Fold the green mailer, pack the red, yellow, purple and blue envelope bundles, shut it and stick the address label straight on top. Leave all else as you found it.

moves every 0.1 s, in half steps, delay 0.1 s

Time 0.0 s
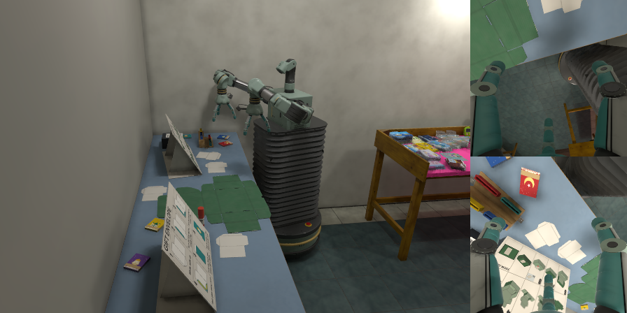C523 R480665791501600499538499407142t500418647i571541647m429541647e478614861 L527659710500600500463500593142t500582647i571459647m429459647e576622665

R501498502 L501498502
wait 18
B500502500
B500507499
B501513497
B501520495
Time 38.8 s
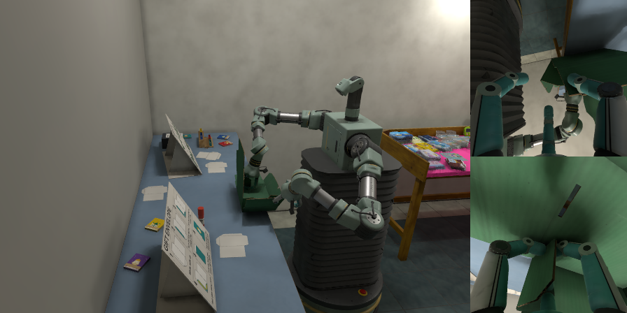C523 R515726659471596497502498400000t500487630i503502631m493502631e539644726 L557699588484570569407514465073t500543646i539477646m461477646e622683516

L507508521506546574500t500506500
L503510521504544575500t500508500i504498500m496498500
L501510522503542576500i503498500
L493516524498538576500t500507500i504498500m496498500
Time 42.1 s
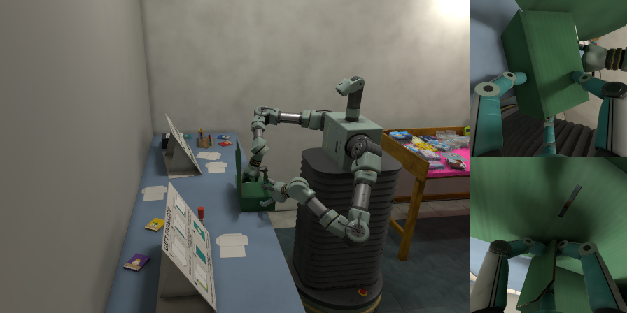C523 R515726659470595497502498400000t500487630i503502631m493502631e539644726 L539707611454557568468418547086t500552646i541476646m453474647e618704531

L495510512443486458500
L496516509445484457500m505502500
L498520508447482456500t500493500i492504499m509504499
L499524507448480455500i492504499m509505499
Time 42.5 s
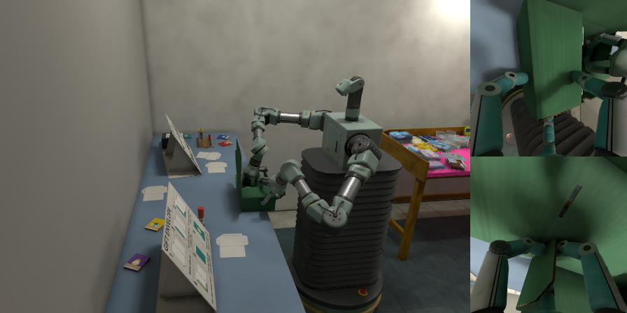C523 R515726659470595497502497400000t500487630i503502631m493502631e539644726 L539710612467584543448446566081t500551646i539478646m457476646e596691533

L502528504448476455500t500493500e393416558
L501530502451474456500i494503500e405416556
L502522499465478469500t500494500i493504496m507503500e436436542
Lt500494500i494504495m507504500e467464523
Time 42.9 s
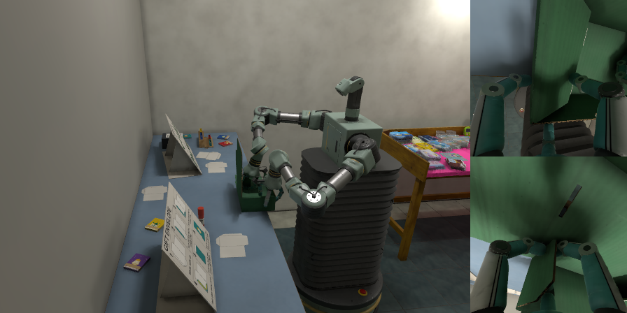C523 R515726659470595497502497400000t500487630i503502631m493502631e539644726 L540715613487598514430481568067t500544646i532481646m463479646e578678542

Lt500494499i496503495
Lt500494499m507504499
Lt500493499i497502498m508505498
Lt500493499i496503498m509505497
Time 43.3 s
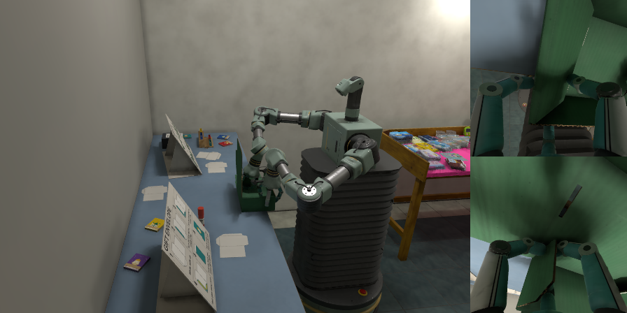C523 R515726659470595497502497400000t500487630i503503631m493502631e539644726 L540715612491599509426487566060t500541646i529483641m465481646e574673545

Lt500493499i495503498m510505497
L500502500498498496500t500493498i494504497m510505497
L507508496492496490500t500493498i493505497m511505496
L513514495488492486500i492505497m513506496
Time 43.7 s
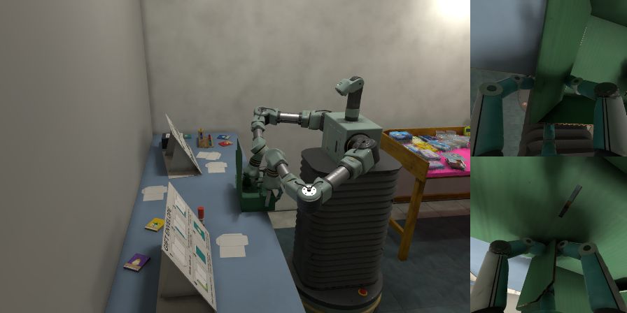C523 R515726659470595497502497400000t500487630i503503631m493502631e539644726 L541716612491599508426488566055t500536645i529484640m467483645e574673545

L519518492485490485500t500494498i491504497m513505496e486484512
L519518492488488486500t500493497i492503497m511504496
L518516490492484490500t500493497i493502497
L513514491497484495500t500493497i495502498m505503497e505502493
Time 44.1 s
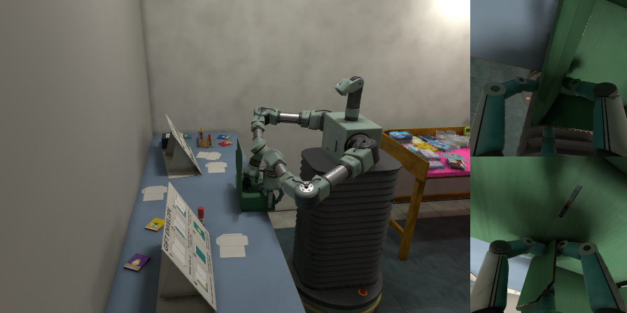C523 R515726659471595497502497400000t500487630i503503631m493502631e539644726 L544719611499600501422499562039t500531643i522488637m478487641e572671546

L508510493t500490489i494504492m507504490
Lt500491489i492505488m507504490
Lt500490487i487508488m511506486
Lt500493491
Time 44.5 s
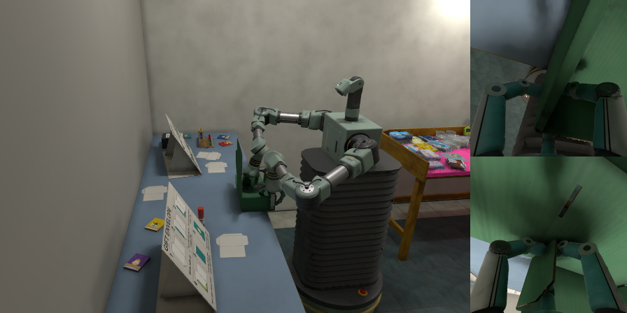C523 R515726659470595497502497400000t500487630i503502631m493502631e539644726 L545721609501600500418500557025t500522633i517491630m482489634e572672546

Lt500496495i488507493m508505493
L497494504t500499500m506504496
Lt500503503i491503494m502502499
L497494504500506500500t500505503i493502494m499500500
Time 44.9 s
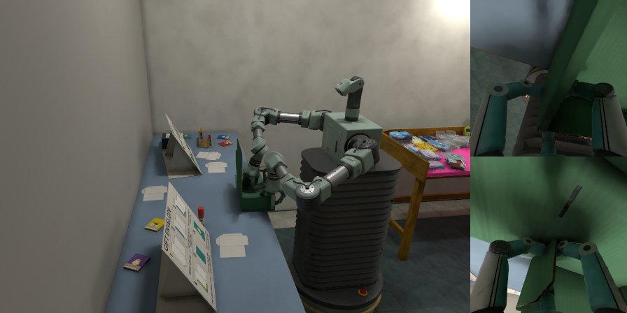C523 R515726659470595497502497400000t500487630i503502631m493502631e539644726 L546721609501600500418501557020t500518628i515492630m484491630e573672545

L501496502500522500500m499500500
L504498498500540500500m499500500
L504498495500560500500t500494500i489507493m506504499
L501498493500572500500t500491499i489507493m508504499
